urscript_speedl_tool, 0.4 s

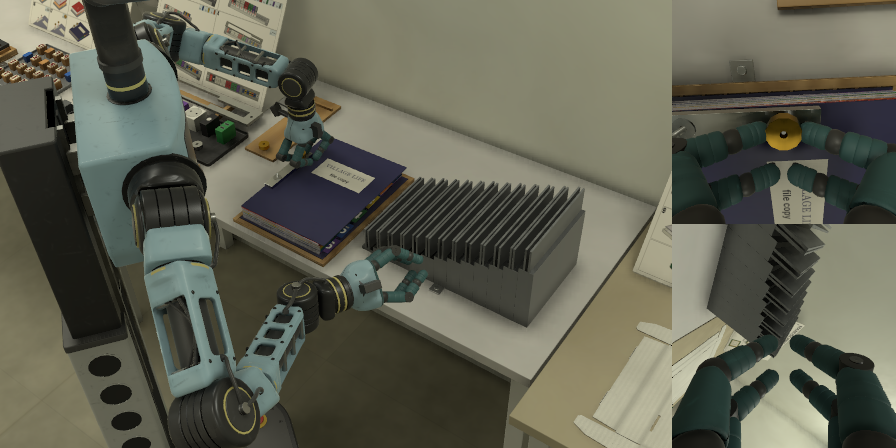R 62 1041 1027, 86 14 48, -22 -76 61, 9, tips 19 -13 131, 19 13 131, -19 13 131, -19 -13 131. L -142 1166 1493, 0 100 0, 66 0 75, 19, tips 19 17 109, 19 -18 109, -19 -10 106, -19 11 106. Base. Camera 1211, -5 67 74, 100 7 0

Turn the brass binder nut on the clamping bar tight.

speedl(in_tool([0.000, 0.000, 0.000, 0.00, 0.00, 0.00]), a=5) # right
rq_move(234) # right
set_thumb([0.000, 0.000, 0.000]) # right
set_index([0.000, 0.000, 0.000]) # right
set_middle([0.000, 0.000, 0.000]) # right
set_ring([0.000, 0.000, 0.000]) # right
speedl(in_tool([0.008, -0.031, 0.001, 0.00, 0.00, 1.67]), a=5) # left
rq_move(245) # left
set_thumb([0.000, 0.000, 0.000]) # left
set_index([0.000, 0.000, 0.000]) # left
set_middle([0.000, 0.000, 0.000]) # left
set_ring([0.000, 0.000, 0.000]) # left
set_base([0.000, 0.000, 0.000])
